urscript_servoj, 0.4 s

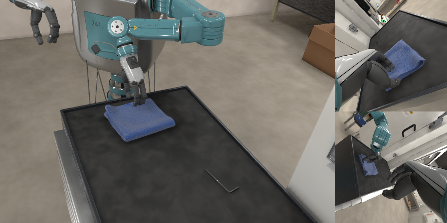R joints 138 29 -121 100 -27 19 122, 538 17 1097, 35 31 -88, 4 94 34, 32, tips 15 23 124, 21 70 126, 4 70 125. L joints 102 49 -95 123 58 -110 125, 484 272 927, 1 1 -100, -57 -82 -2, 35, tips 15 -22 124, 21 -72 125, 4 -71 125. Torso joints 238. Camera 1237 609 1488, -77 -22 -59, -33 94 8
servoj([2.4170, 0.5013, -2.1099, 1.7472, -0.4765, 0.3257, 2.1371]) # right
rq_move(171) # right
set_thumb([0.015, 0.023, 0.124]) # right
set_index([0.021, 0.070, 0.126]) # right
set_middle([0.004, 0.070, 0.125]) # right
servoj([1.7875, 0.8616, -1.6581, 2.1548, 1.0144, -1.9145, 2.1804]) # left
rq_move(163) # left
set_thumb([0.015, -0.022, 0.124]) # left
set_index([0.021, -0.072, 0.125]) # left
set_middle([0.004, -0.071, 0.125]) # left
set_torso([0.238])

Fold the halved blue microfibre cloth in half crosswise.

servoj([2.4114, 0.5012, -2.1090, 1.7443, -0.4771, 0.3257, 2.1342]) # right
servoj([1.9458, 0.8831, -1.7245, 2.1825, 1.1083, -1.8543, 2.1026]) # left
rq_move(164) # left
set_middle([0.004, -0.072, 0.125]) # left
